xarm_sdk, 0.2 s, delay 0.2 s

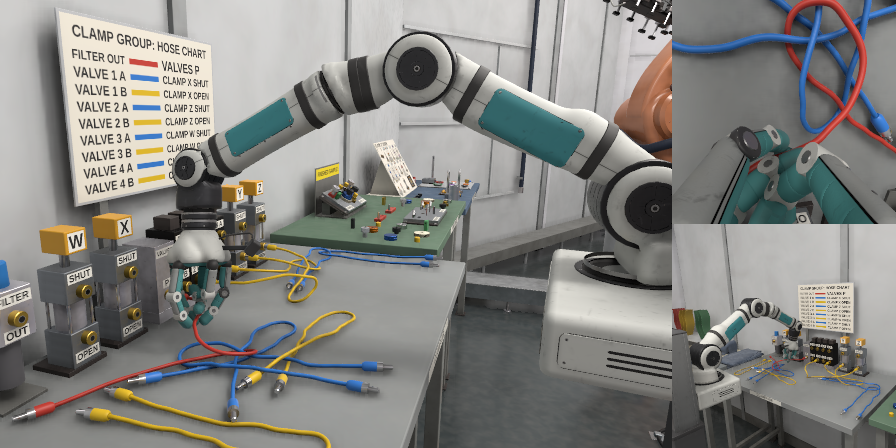R 703 165 49, -13 23 -97, 67 74 8, 12, tips 0 -7 146, -20 7 93, 16 22 147, -5 7 147, 12 4 124. Base. Camera 159 806 393, 40 -89 -22, -91 -41 1
arm.set_servo_cartesian([703.5, 165.2, 48.9, 175.2, -14.4, 138.7])
arm.set_gripper_position(64)
arm.move_thumb(0.0, -6.6, 145.6)
arm.move_index(-19.9, 6.8, 93.1)
arm.move_middle(15.6, 21.5, 146.6)
arm.move_ring(-5.0, 7.1, 146.7)
arm.move_little(12.4, 3.8, 124.4)
base.move(0.0, 0.0, 0.0)

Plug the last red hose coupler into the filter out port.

arm.set_servo_cartesian([697.1, 162.9, 71.6, 175.3, -14.3, 141.4])
arm.set_gripper_position(59)
arm.move_thumb(0.0, -6.3, 145.7)
arm.move_index(-20.0, 6.7, 93.9)
arm.move_middle(15.8, 21.2, 146.3)
arm.move_ring(-4.9, 6.7, 146.6)
arm.move_little(12.7, 3.6, 124.0)
base.move(0.0, 0.2, 0.0)
